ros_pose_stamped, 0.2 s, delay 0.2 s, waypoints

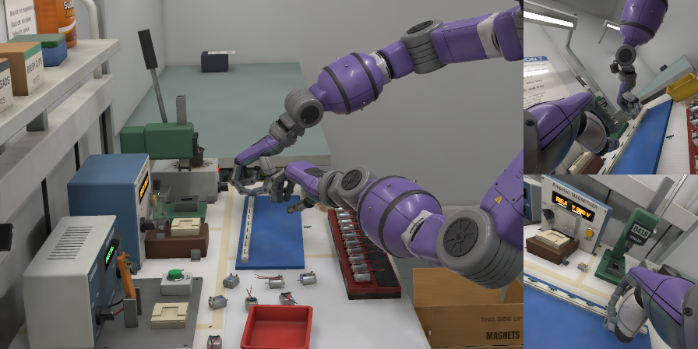R 614 -375 41, 4 13 -99, 100 -8 3, 0, tips 18 39 106, 19 51 108, 7 44 68, -10 41 60. L 530 -210 84, 48 -48 -73, -47 57 -68, 10, tips 15 -34 124, 21 -59 126, 4 -59 125, -12 -60 122. Base. Camera 492 1248 570, 6 -96 -28, -100 -5 -3
right_pose: {position: {x: 0.6137, y: -0.3753, z: 0.0405}, orientation: {x: -0.733, y: -0.677, z: -0.060, w: 0.032}}
right_gripper: {position: 0.0000}
right_thumb: {thumb_x: 0.0177, thumb_y: 0.0391, thumb_z: 0.1062}
right_index: {index_x: 0.0191, index_y: 0.0513, index_z: 0.1079}
right_middle: {middle_x: 0.0067, middle_y: 0.0435, middle_z: 0.0679}
right_ring: {ring_x: -0.0100, ring_y: 0.0413, ring_z: 0.0601}
left_pose: {position: {x: 0.5298, y: -0.2102, z: 0.0842}, orientation: {x: -0.325, y: 0.872, z: -0.332, w: 0.152}}
left_gripper: {position: 0.0100}
left_thumb: {thumb_x: 0.0147, thumb_y: -0.0342, thumb_z: 0.1243}
left_index: {index_x: 0.0211, index_y: -0.0592, index_z: 0.1256}
left_middle: {middle_x: 0.0041, middle_y: -0.0592, middle_z: 0.1254}
left_ring: {ring_x: -0.0125, ring_y: -0.0601, ring_z: 0.1218}
base: {forward: 0.0000, left: 0.0000, turn_left: 0.000}

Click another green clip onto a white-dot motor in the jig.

right_pose: {position: {x: 0.5840, y: -0.3544, z: 0.0615}, orientation: {x: -0.733, y: -0.677, z: -0.060, w: 0.033}}
right_thumb: {thumb_x: 0.0185, thumb_y: 0.0414, thumb_z: 0.1047}
right_index: {index_x: 0.0200, index_y: 0.0482, index_z: 0.1061}
right_middle: {middle_x: 0.0067, middle_y: 0.0435, middle_z: 0.0685}
right_ring: {ring_x: -0.0100, ring_y: 0.0414, ring_z: 0.0600}
left_pose: {position: {x: 0.5295, y: -0.2103, z: 0.0844}, orientation: {x: -0.326, y: 0.872, z: -0.331, w: 0.152}}
left_gripper: {position: 0.0103}
left_thumb: {thumb_x: 0.0147, thumb_y: -0.0340, thumb_z: 0.1244}
left_index: {index_x: 0.0210, index_y: -0.0594, index_z: 0.1258}
left_middle: {middle_x: 0.0041, middle_y: -0.0594, middle_z: 0.1255}
base: {forward: -0.0001, left: 0.0000, turn_left: 0.000}
